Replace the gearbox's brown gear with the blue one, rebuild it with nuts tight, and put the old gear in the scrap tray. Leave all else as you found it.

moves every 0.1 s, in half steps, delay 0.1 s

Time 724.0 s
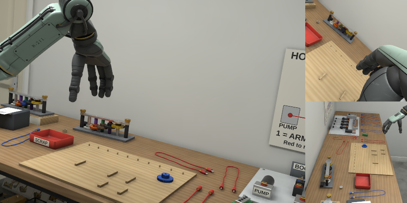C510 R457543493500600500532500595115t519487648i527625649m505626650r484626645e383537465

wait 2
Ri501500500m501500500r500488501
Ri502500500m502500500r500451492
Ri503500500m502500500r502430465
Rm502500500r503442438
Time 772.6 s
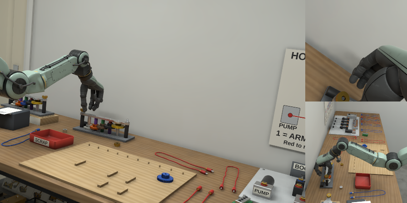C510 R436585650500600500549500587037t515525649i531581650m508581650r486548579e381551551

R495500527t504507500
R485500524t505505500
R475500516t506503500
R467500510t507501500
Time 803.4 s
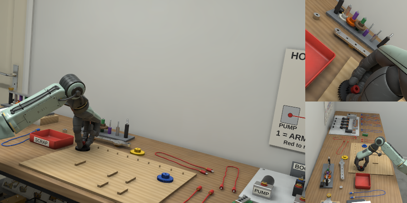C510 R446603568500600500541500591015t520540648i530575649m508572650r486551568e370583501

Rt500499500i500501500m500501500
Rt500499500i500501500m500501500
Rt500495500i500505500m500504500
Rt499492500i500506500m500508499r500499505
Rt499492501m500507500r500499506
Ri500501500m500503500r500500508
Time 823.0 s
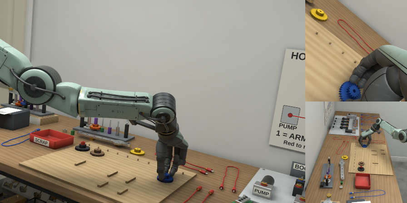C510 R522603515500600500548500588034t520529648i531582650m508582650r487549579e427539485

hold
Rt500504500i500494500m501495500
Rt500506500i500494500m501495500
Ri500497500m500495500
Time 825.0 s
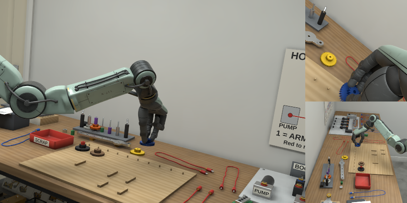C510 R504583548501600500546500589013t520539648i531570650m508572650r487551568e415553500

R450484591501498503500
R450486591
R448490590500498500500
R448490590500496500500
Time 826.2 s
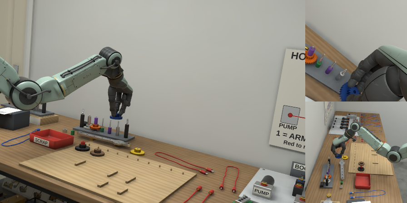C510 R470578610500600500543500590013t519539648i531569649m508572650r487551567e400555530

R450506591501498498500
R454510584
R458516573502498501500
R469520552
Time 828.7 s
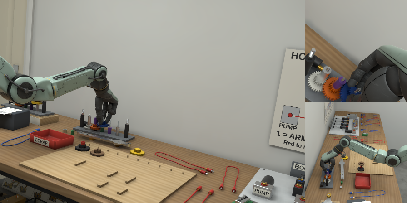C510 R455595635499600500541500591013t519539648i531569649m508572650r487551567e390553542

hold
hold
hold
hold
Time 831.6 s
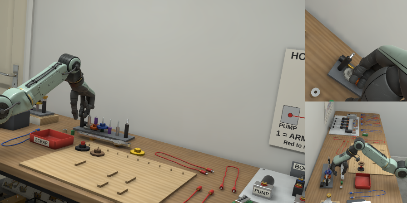C510 R428590622501600501541499591030t519532649i531580650m508581650r487548580e375570532

R481542489
R493528496
R498514499
hold
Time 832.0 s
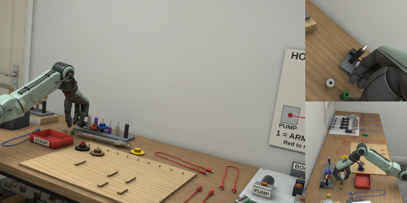C510 R425598620500600500541500591030t519532649i531580650m508581650r487548580e370575527

hold
R500502500
R501520503
R500536504
R501538503
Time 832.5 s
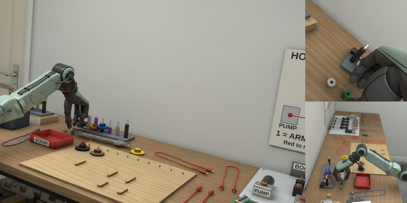C510 R425600620500600500541500591030t519532649i531580650m508581650r487548580e370575526

R500530500
R498518499
hold
hold
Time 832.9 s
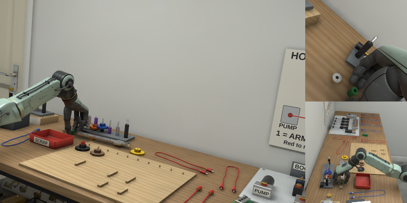C510 R425606620500600500541500591030t519532649i531580650m508581650r487548580e368576525

hold
Rt500504500i500498500m500496500
Rt500505500i500496500m500495500
Rt500505500m500495500
Rt500504500i500496500m500495500
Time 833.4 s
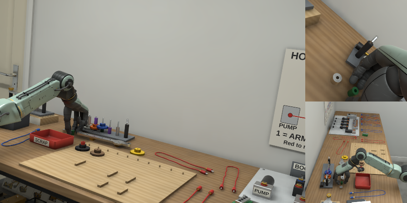C510 R424606620500600500541500591024t520535649i531579650m508578650r487548580e368576525

Rt500504500i500496500m500495500
Rt500504500i500496500m500495500
Rt500504500i500496500m500494500
Rt500504500i500496500m500494500
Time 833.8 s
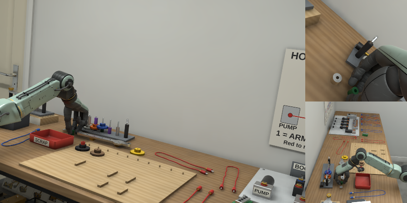C510 R425606620500600500541500591014t520540649i531573650m508572650r487548580e368576525

Rt500505500i500496500m500494500
Rt499500500i500495500m500499499
Rt500502499i499500500m500498499
Rt500506498i499499499m500497498r500500499
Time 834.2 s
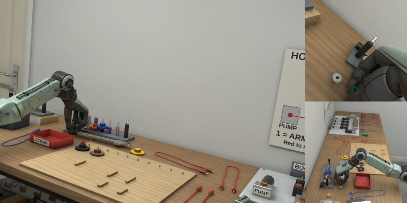C510 R425606620500600500541500591007t520542649i531569650m508567651r487548580e368576525

Rt501511497i499498499m500495498r500500496
Rt500508498m500496498
R502488501r500500496
R504470502r500500497
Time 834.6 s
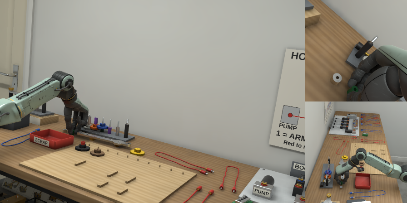C510 R425606620500600500541500591006t520544649i531570650m508567650r487549576e368576525

R513450505r500500497
R529432514r500501497
R547426523
R562434529r500501497
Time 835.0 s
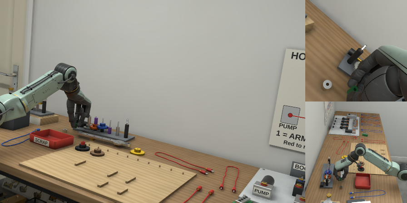C510 R428596622500600500541499591006t520543649i531570650m508567650r487549572e372573529

R573444533
R578454536r500501497
R576470537t500508497i499496498m499495498
R570490534501502498500t500509497r500501498
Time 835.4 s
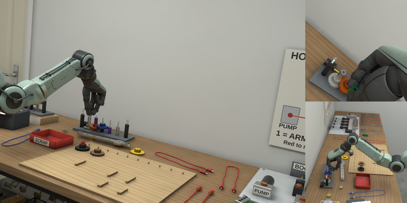C510 R443583629500600500540500591006t520543649i531570650m508567650r487550569e385560539

R553506524t500510497i499496498r500501499
R529518514
R511518506
Ri500495499
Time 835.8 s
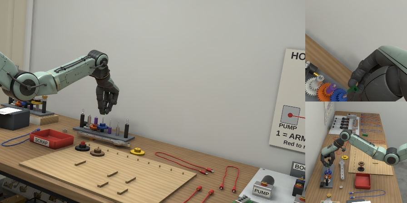C510 R455583635500600499541501591005t520544648i530570649m508566650r487551567e392550544

R498504499t500507498i500496499
Rt500505498m500497498
Rm500498499
hold
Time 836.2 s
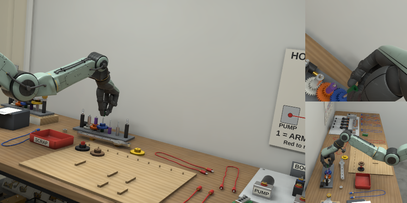C510 R455585635500600500541500591004t520545648i531570650m507564649r487551567e392551543

R499502497
R498506495
R499508497
R500510500
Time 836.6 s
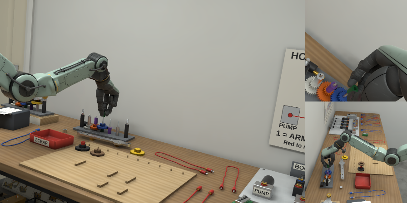C510 R455586634500600500541500591004t520544648i531570650m507565649r487551567e392552543

R500512500
R500510500
hold
hold
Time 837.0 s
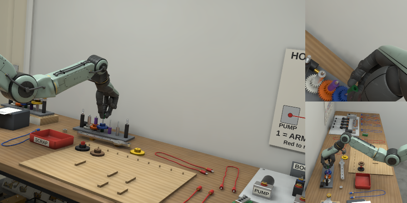C510 R455588634500600500541500591004t520544648i531570650m507565649r487551567e391552543

Rm501500501
hold
R500506500
R498518499
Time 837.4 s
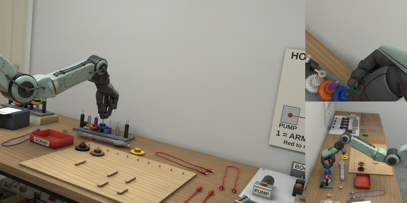C510 R455588634500600500541500591004t520544648i531570650m508565650r487551567e391552543

R498526499
R499524502t500506499i498494498m500499499
R497516501t500507498m500498499
R498506499t500508498
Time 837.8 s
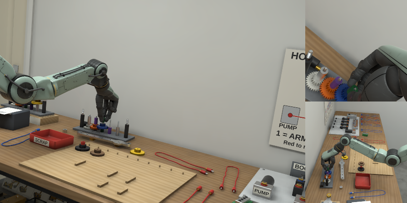C510 R455592634500600500541500591004t520544648i531570650m508565650r487551567e391553542

Ri499493498
hold
hold
Rt500504499i499497499m500499500
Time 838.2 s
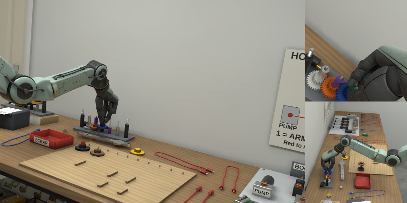C510 R455593634500600500541500591004t520545648i531570650m508565650r487551567e391553542

Rt501500500i499500500m500499500
Rt500499500i500501500m500501500
Ri500501500
Rt500499500i500501500m500502500
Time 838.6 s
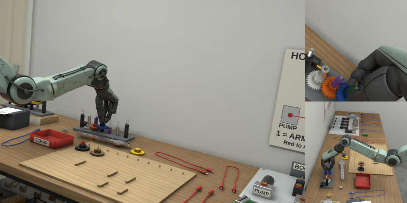C510 R455593634500600500541500591006t520543648i531571650m508565650r487551567e391553542

Rt500499500i499501500m500502500
Rt500495500i499505500m500506500r500500501
Rt500491500i499509499m500514499r500498506
Rt500489500i500511500m500518499r500499506
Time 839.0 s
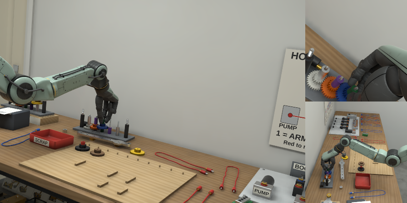C510 R455593634500600500541500591011t520541648i531574650m508569650r487551568e391553542

R500500500i500507500m500511500r500499506
Ri500502500m500503501r500499506
Rt500498500i500499500r500499505
R500488500r500499504
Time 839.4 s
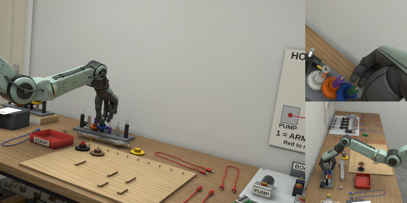C510 R455593634500600500541500591034t519531648i531584650m508584650r487549576e391553542

R500466500
R498444495
R497426485
R495432459
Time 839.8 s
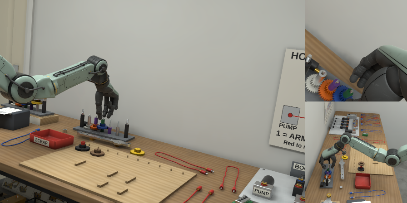C510 R455586634501600500541499591034t519530648i531583650m508583650r487548580e391552542

R490460426
R488486402
R487496395
R485504394
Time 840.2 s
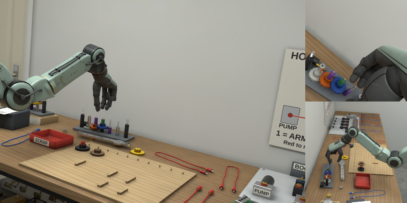C510 R453576619501600501541499591034t519530648i531583650m508583650r487548580e390559535

R485510398
R485514398
R486518397
R486526397
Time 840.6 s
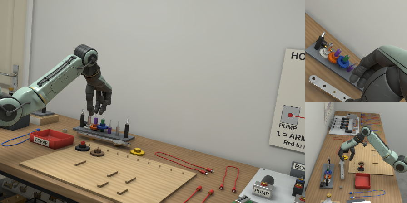C510 R450578597501600501541498591034t519530648i531583650m508583650r487548580e386570522

R487534399
R487544411
R489552428
R493552450
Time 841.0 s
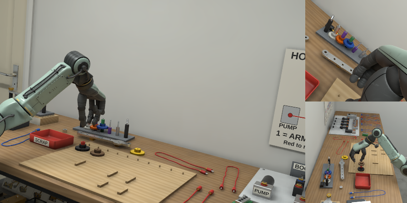C510 R447585575501600501541499591034t519530648i531583650m508583650r487548580e379578508

R498542474
R500526491
hold
R498502499
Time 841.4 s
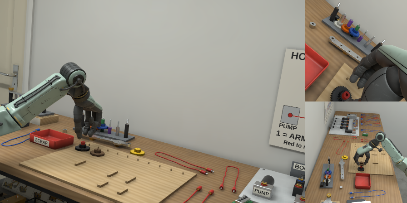C510 R446593568500600501541499591034t519530648i531583650m508583650r487548580e374582503

hold
hold
R499512502
R498526504
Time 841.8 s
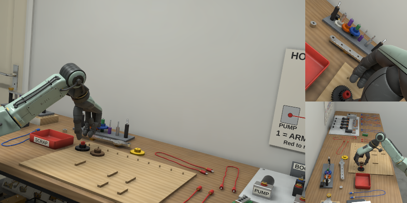C510 R446594568500600500541500591034t519530648i531583650m508583650r487548580e373582503

R499532502500498500500
R500532500
R500528500
R500518500
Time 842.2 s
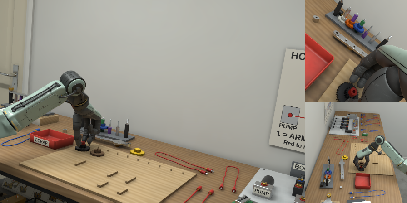C510 R445601568500600500540500591034t519530648i531583650m508583650r487548580e371583502

R500508500
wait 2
Rt500501500i500498500m500498500
Rt500504500i500495500m500495500
Ri500495500m500495500
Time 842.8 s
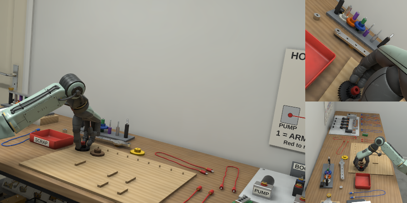C510 R445603568500600500540500591033t519530648i531582650m508582650r487548580e370583501

Rt500504500i500495500m500495500
Rt500503500i500495500m500495500
Rt500503500i500495500m500495500
Rt500503500i500495500m500495500
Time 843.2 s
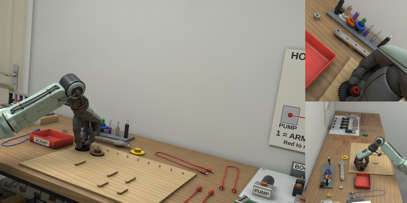C510 R445603568500600500540500591022t520535648i531575650m508576650r487548580e370583501

Rt500504500i500495500m500495500
Rt500499500i500494500m500498500
Rt500504499i499498499m500498499
Rt501510497i499497498m500497497r500500497
